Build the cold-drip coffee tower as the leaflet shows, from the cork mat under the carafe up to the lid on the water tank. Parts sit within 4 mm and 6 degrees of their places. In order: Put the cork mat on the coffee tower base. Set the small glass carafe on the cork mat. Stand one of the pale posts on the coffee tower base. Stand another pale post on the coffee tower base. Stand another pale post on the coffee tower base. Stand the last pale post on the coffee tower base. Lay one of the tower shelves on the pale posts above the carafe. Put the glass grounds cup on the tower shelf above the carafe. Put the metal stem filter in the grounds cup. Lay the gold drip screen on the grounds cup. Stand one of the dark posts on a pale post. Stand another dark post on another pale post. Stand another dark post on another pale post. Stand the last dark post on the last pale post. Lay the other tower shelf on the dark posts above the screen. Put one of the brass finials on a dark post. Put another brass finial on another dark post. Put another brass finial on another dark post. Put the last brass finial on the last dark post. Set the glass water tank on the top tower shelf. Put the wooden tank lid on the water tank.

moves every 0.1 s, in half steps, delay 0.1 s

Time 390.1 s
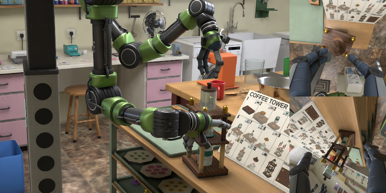C516 R553622569540562567416555499126t500425646i512574647m488574647e466600603 L563581630503600502543500410054t500537646i512465647m488465646e492576678

L480504584t500524500i500473500m500478500
L478506600t500523500i500477500m500480501
L478514608m500487500
L479520606t500508499i500493499m500490499
L479532604500496502500
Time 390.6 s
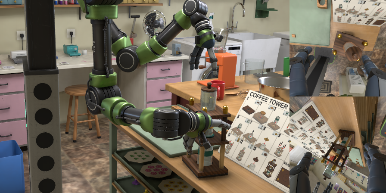C516 R553622570540562567416555499126t500425646i512574647m488574647e466600603 L559583647503600501543500410126t500573646i512428647m488431647e488581687

L480540600500494502500
L482552600500494502500m500499500
L484558601500494502500
L488562601
L490560602500494502500
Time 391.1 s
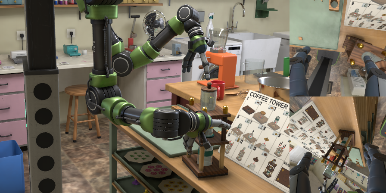C516 R553622569540562567416555499126t500425646i512574647m488574647e466600603 L555592669502600501546500411126t500575645i512426647m488426646e480589699

L488558599
L487554595500494502500
L487546583500496502500
L486536571500496502500
L488526551
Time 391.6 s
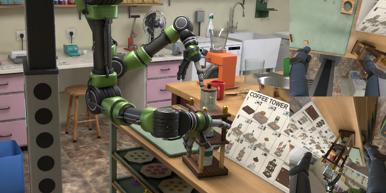C516 R553622569540562567416555499126t500425646i512574647m488574647e466600602 L553605690501600500549500413126t500575645i512426646m488426647e471593708

L491516533500498500500
L493508517
L497502508
hold
hold
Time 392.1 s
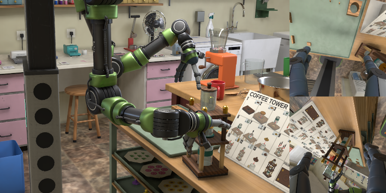C516 R553622570540562567416555499126t500425646i512574647m488574647e466600602 L552608697500600500551500414126t500575645i512426646m488426647e468595710

hold
hold
hold
hold
hold
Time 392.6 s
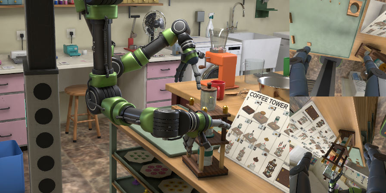C516 R553622570540562567416555499126t500425646i512574647m488574647e466600602 L552608697500600500551500414126t500575645i512426646m488426647e468595710

hold
